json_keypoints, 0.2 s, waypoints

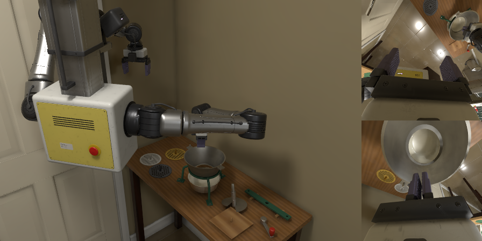R 396 -342 249, 0 1 -100, -97 -23 0, 6. L 377 -43 604, 0 0 -100, 0 -100 0, 94. Base. Camera -912 -600 1069, 86 23 -46, 26 -97 -1
{"right": {"points": [395.8, -342.8, 369.5, 408.8, -339.2, 249.5, 383.1, -345.2, 249.4]}, "left": {"points": [377.2, -42.9, 723.6, 377.2, -99.9, 603.6, 377.2, 14.1, 603.7]}, "base": [0.0, 0.0, 0.000]}

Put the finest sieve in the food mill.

{"right": {"points": [415.0, -299.6, 365.4, 445.5, -291.8, 245.5, 384.8, -306.0, 245.4]}, "left": {"points": [377.4, -42.7, 723.7, 377.4, -99.7, 603.7, 377.4, 14.3, 603.8]}}
